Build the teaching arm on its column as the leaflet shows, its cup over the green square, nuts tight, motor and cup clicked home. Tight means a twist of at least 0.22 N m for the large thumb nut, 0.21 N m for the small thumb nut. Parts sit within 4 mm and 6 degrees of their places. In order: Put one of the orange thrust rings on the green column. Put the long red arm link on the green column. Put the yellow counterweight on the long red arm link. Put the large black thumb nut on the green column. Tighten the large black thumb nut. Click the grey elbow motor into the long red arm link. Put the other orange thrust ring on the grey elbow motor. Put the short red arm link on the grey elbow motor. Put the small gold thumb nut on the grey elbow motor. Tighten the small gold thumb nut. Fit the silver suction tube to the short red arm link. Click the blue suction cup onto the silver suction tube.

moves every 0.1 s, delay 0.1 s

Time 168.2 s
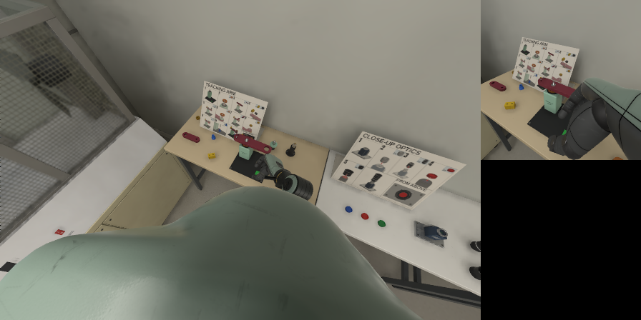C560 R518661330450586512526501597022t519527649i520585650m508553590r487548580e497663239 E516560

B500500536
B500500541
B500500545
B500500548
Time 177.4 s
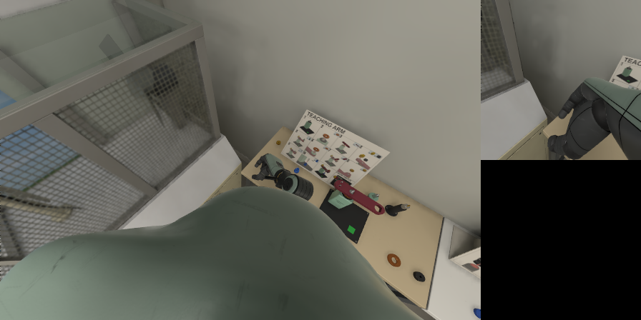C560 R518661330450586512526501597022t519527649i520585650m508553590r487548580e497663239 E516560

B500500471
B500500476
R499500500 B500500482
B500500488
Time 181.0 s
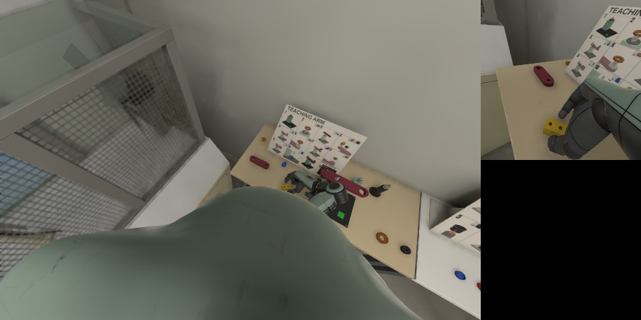C560 R565710329458591495487500599022t519527649i520585650m508553590r487548580e525661259 E516560

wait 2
Rt500503500i500499500
Rt500506500i500495500
Rt500506500
Rt500505500i501495500
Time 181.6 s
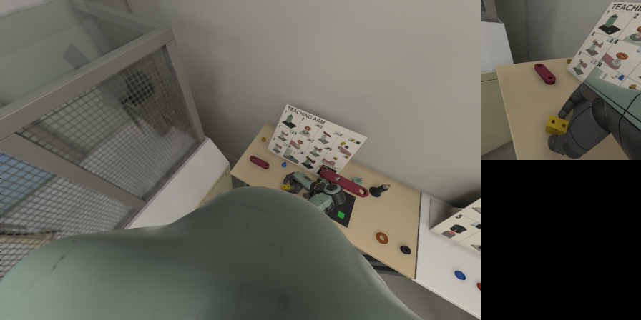C560 R565711329458591495488500599019t519530649i520584650m508553590r487548580e524661258 E516560

Rt500504500i501495500
Rt500504500i501495500
Rt500504500i500495500
Rt500504500i499500500
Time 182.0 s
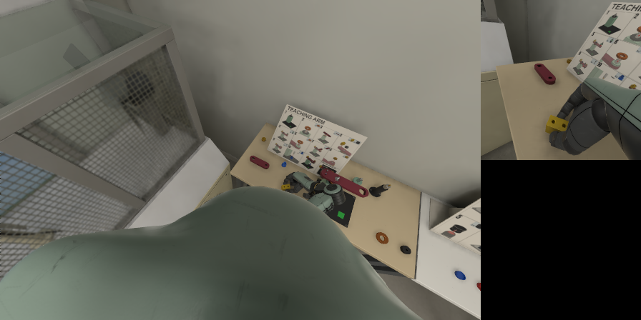C560 R565711329458591495488500599010t520535649i521578650m508553590r487548580e524661258 E516560

Rt500504499i500495499
Rt501515495i502484495m500500497r500500497
Rt503525491i505473490m500499496r500500496
Rt503529489i505471488
Ri505471488m500500496r500500496
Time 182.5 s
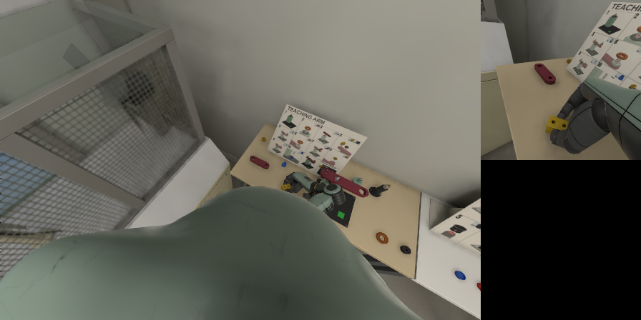C560 R565711329458591495488500599006t519538648i521575650m508552587r487548577e524661258 E516560

Rm500500496
Rm500500496r500500497
Rm500500496r500501497
hold
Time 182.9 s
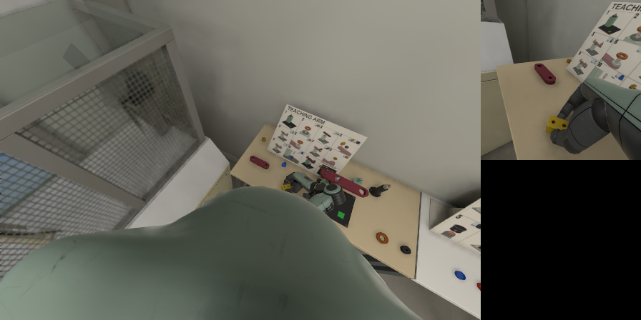C560 R565711329458591495488500599006t519539648i521575650m508552583r487548573e523661258 E516560

R500498500m500500496r500501497
R500488500
R501478500500501500500m500501497r500501497
R502477500500507500500
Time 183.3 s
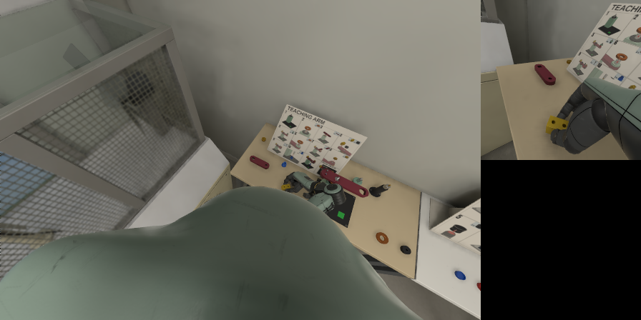C560 R565709329458591495487500599006t519539648i521575650m508552578r487550570e523661258 E516560

R502481499500512500500
R503483498500516500500t504528489m500501499r500501499
R504484499500518501500
R504484499500518501500
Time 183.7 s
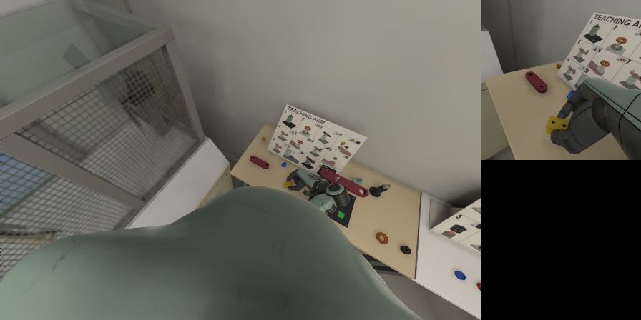C560 R566700329458591502504500600006t519539648i521575650m508554576r487551568e519662255 E516560

R505483500500518500500
R506482500500518500500
R506483499500518500500
R507484499500518500500
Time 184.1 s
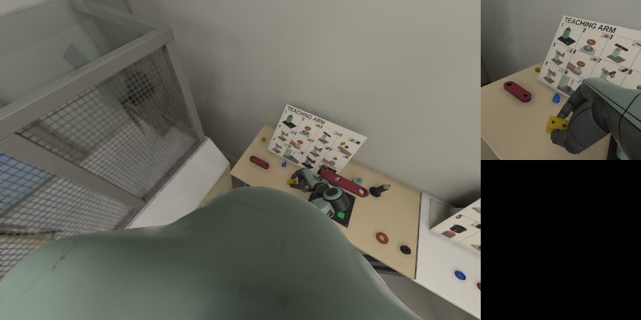C560 R568693329460591513532500595006t519539648i521575650m508554576r487551567e513663251 E516560

R508485500500518500500
R508486500500517499500
R508488500500517500500
R509488500500518500500
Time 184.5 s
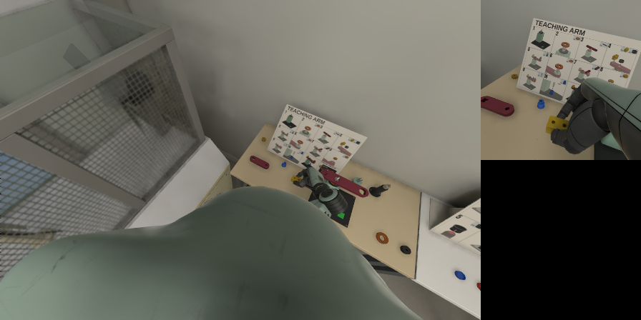C560 R572686330465591524557500582006t519539648i521575650m508554576r487551567e508664248 E516560

R510487500500518499500
R510487501500518500500
R510487501500518500500
R511488501500518499500t505528490
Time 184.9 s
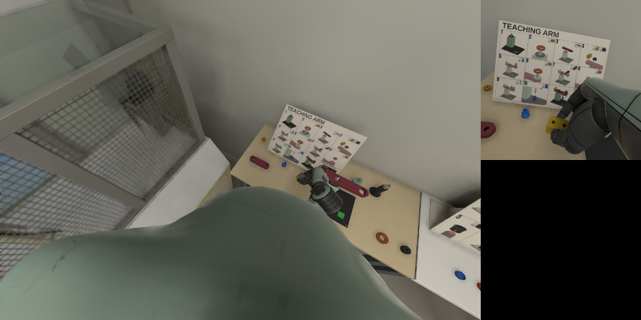C560 R577681330473591533577501563006t519539648i521575650m508554576r487551567e504664247 E516560

R511488501500518500500
R511489501500518500500
R512489501500518499500
R512490501500518499500
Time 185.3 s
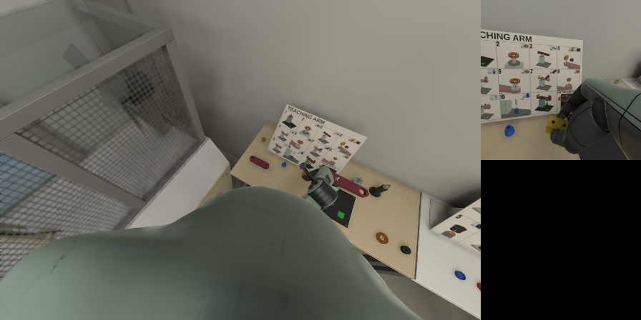C560 R582676331483591539592501539007t519539648i521575650m508554576r487551567e504664247 E516560

R513490502500518500500
R513490502500518500500
R513491502500518500500
R513491502499518500500
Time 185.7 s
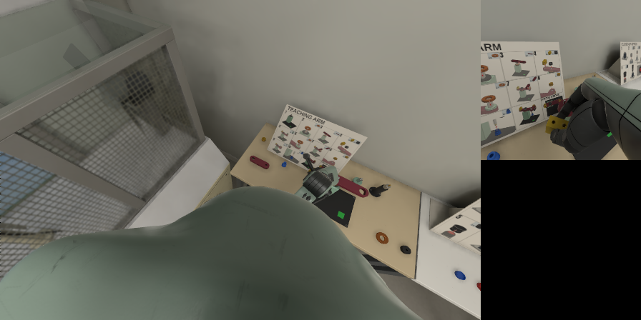C560 R588672332495590542599500512007t519539648i521575650m508554576r487551567e506664249 E516560

R514492502499518500500
R514492502500518500500
R514493502500518500500
R514493503500517500500
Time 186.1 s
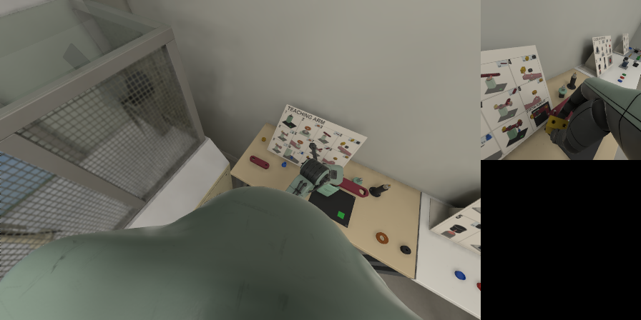C560 R595668332506591542599500484007t519539648i521575650m508554576r487551567e511663255 E516560

R514493503499517500500
R513494502499518500500
R511496502500517500500
R509502501500511500500
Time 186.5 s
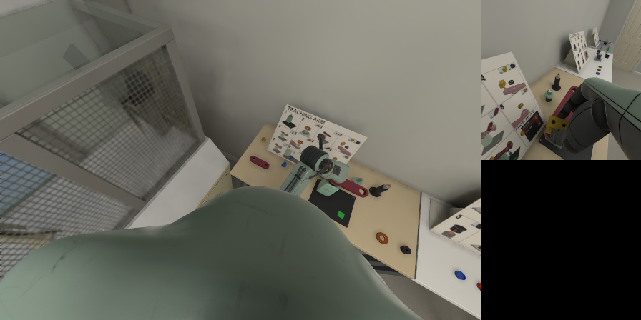C560 R602665333517591539591500458007t519539648i521575650m508554576r487551567e517661264 E516560

R506508501499505500500
R502507500
R500502500t506529489i505472489
hold
